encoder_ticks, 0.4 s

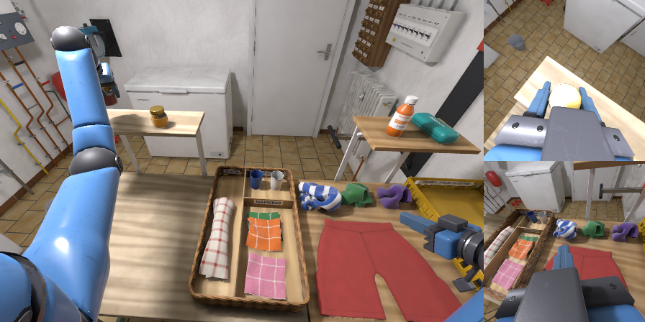R joints 39 16 131 57 -105 -32, 511 -333 287, 75 43 -50, 50 -86 0, 0. L joints 34 75 61 -1 -100 1, 693 626 457, 48 34 -81, 57 -82 0, 53. Torso joints 627. Base. Head 13 41. Camera 113 19 761, 73 16 -66, 22 -98 0
2492,2231,3537,2693,858,1683,0,2430,2902,2746,2038,907,2058,53,627,0,0,2048,2192,2517

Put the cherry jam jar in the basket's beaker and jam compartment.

2493,2231,3537,2694,858,1683,3,2372,2915,2796,2034,844,2059,48,627,0,0,2048,2191,2517
